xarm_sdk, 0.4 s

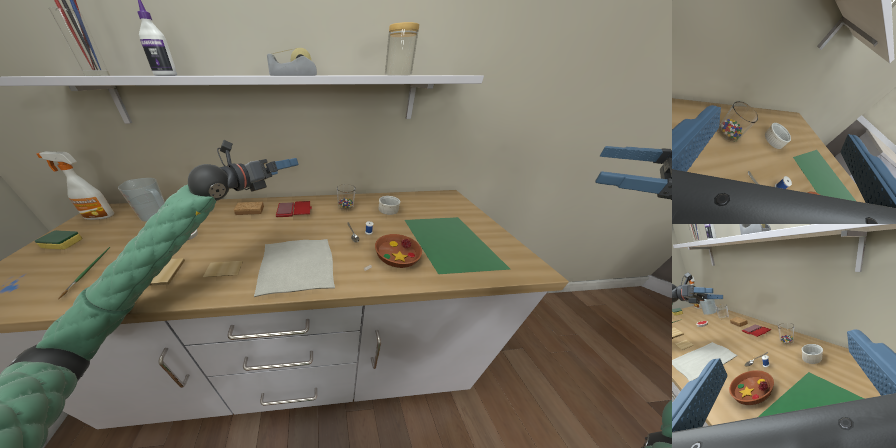R 525 -574 1261, 74 67 -7, 67 -72 18, 110. L 808 91 1176, 66 -74 -7, -65 -62 44, 110. Camera 148 -10 1408, 83 -7 -56, -9 -100 0
right.set_servo_cartesian([524.7, -574.3, 1261.3, 111.3, -78.9, 110.9])
right.set_gripper_position(850)
left.set_servo_cartesian([808.2, 91.2, 1176.3, 99.4, -63.6, 33.3])
left.set_gripper_position(850)

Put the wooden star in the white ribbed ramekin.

right.set_servo_cartesian([567.3, -540.0, 1238.5, 149.4, -79.4, 64.5])
right.set_gripper_position(541)
left.set_servo_cartesian([807.6, 91.3, 1176.8, 99.2, -63.6, 33.4])
